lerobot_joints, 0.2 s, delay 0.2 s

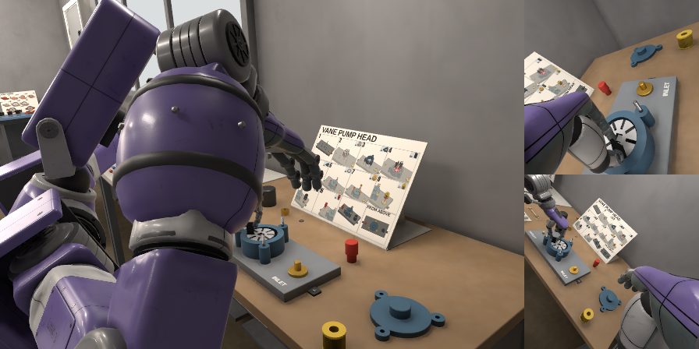R joints 146 85 -56 122 -66 101 -158, 331 -299 323, 0 -1 -100, 91 42 -1, 96, tips 16 -32 111, 21 125 112, 4 125 113, -13 126 109. L joints 138 57 -104 121 79 -51 29, 500 122 102, 2 0 -100, -77 63 -1, 6, tips 15 -31 124, 16 -60 125, 7 -44 63, -10 -43 56. Torso joints 355. Base. Camera 104 -717 517, 44 85 -30, 87 -48 -7
{"right_j1.pos": 145.5, "right_j2.pos": 85.4, "right_j3.pos": -55.6, "right_j4.pos": 122.3, "right_j5.pos": -66.0, "right_j6.pos": 101.4, "right_j7.pos": -158.2, "right_grip.pos": 100, "right_thumb_x.pos": 15.5, "right_thumb_y.pos": -32.0, "right_thumb_z.pos": 111.2, "right_index_x.pos": 21.2, "right_index_y.pos": 125.0, "right_index_z.pos": 111.8, "right_middle_x.pos": 3.6, "right_middle_y.pos": 125.0, "right_middle_z.pos": 112.6, "right_ring_x.pos": -12.7, "right_ring_y.pos": 126.0, "right_ring_z.pos": 108.6, "left_j1.pos": 137.9, "left_j2.pos": 57.3, "left_j3.pos": -104.1, "left_j4.pos": 120.7, "left_j5.pos": 79.3, "left_j6.pos": -51.5, "left_j7.pos": 29.5, "left_grip.pos": 6, "left_thumb_x.pos": 15.1, "left_thumb_y.pos": -31.0, "left_thumb_z.pos": 124.2, "left_index_x.pos": 15.6, "left_index_y.pos": -59.7, "left_index_z.pos": 125.3, "left_middle_x.pos": 6.9, "left_middle_y.pos": -44.0, "left_middle_z.pos": 62.9, "left_ring_x.pos": -9.9, "left_ring_y.pos": -42.6, "left_ring_z.pos": 56.4, "t1.pos": 355.5, "forward.pos": 0.0, "left.pos": 0.0, "turn_left.pos": 0.0}

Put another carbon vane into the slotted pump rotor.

{"right_j1.pos": 145.5, "right_j2.pos": 85.4, "right_j3.pos": -55.6, "right_j4.pos": 122.3, "right_j5.pos": -66.0, "right_j6.pos": 101.4, "right_j7.pos": -158.2, "right_grip.pos": 100, "right_thumb_x.pos": 15.5, "right_thumb_y.pos": -31.9, "right_thumb_z.pos": 111.2, "right_index_x.pos": 21.2, "right_index_y.pos": 125.4, "right_index_z.pos": 111.0, "right_middle_x.pos": 3.6, "right_middle_y.pos": 125.9, "right_middle_z.pos": 113.0, "right_ring_x.pos": -12.7, "right_ring_y.pos": 126.0, "right_ring_z.pos": 108.5, "left_j1.pos": 136.5, "left_j2.pos": 57.3, "left_j3.pos": -104.5, "left_j4.pos": 120.9, "left_j5.pos": 77.4, "left_j6.pos": -50.6, "left_j7.pos": 30.2, "left_grip.pos": 0, "left_thumb_x.pos": 16.0, "left_thumb_y.pos": -45.6, "left_thumb_z.pos": 119.6, "left_index_x.pos": 17.5, "left_index_y.pos": -46.2, "left_index_z.pos": 120.7, "left_middle_x.pos": 6.8, "left_middle_y.pos": -44.0, "left_middle_z.pos": 62.8, "left_ring_x.pos": -9.9, "left_ring_y.pos": -42.6, "left_ring_z.pos": 56.3, "t1.pos": 355.5, "forward.pos": 0.0, "left.pos": 0.0, "turn_left.pos": 0.0}
